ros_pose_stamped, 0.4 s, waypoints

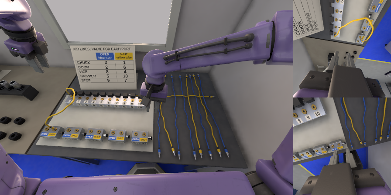R 368 -35 1078, -14 3 -99, -20 -98 0, 25. L 499 410 1210, 3 29 -96, -99 10 0, 25. Base. Camera 124 -2 1488, 60 -2 -80, -3 -100 0
right_pose: {position: {x: 0.3676, y: -0.0347, z: 1.0782}, orientation: {x: -0.992, y: 0.100, z: 0.072, w: 0.008}}
right_gripper: {position: 0.0250}
left_pose: {position: {x: 0.4985, y: 0.4095, z: 1.2101}, orientation: {x: -0.663, y: 0.734, z: 0.100, w: 0.109}}
left_gripper: {position: 0.0249}
base: {forward: 0.0000, left: 0.0000, turn_left: 0.000}

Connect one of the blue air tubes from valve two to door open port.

right_pose: {position: {x: 0.3679, y: -0.0348, z: 1.0782}, orientation: {x: -0.992, y: 0.100, z: 0.072, w: 0.009}}
left_pose: {position: {x: 0.4989, y: 0.4095, z: 1.2100}, orientation: {x: -0.664, y: 0.733, z: 0.099, w: 0.109}}
base: {forward: -0.0004, left: 0.0000, turn_left: -0.013}
